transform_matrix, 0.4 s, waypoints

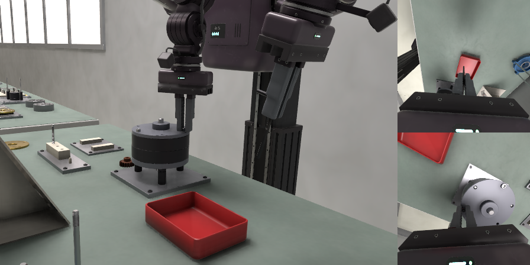R 376 128 134, -1 0 -100, 50 -86 -1, 9. L 459 428 222, 4 -26 -97, 99 14 0, 5. Base. Camera 855 725 293, -64 -74 -22, -76 65 4
right matrix: 0.863 0.504 -0.009 0.376 0.504 -0.863 0.002 0.128 -0.007 -0.006 -1.000 0.134; gripper: 0.009
left matrix: -0.139 0.990 0.036 0.459 0.956 0.144 -0.257 0.428 -0.260 -0.002 -0.966 0.222; gripper: 0.005
base: 0.000 0.000 0.000

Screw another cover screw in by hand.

right matrix: 0.863 0.504 -0.002 0.377 0.504 -0.863 0.003 0.128 0.000 -0.003 -1.000 0.134; gripper: 0.024
left matrix: -0.139 0.990 0.036 0.460 0.956 0.144 -0.257 0.428 -0.259 -0.002 -0.966 0.222; gripper: 0.000
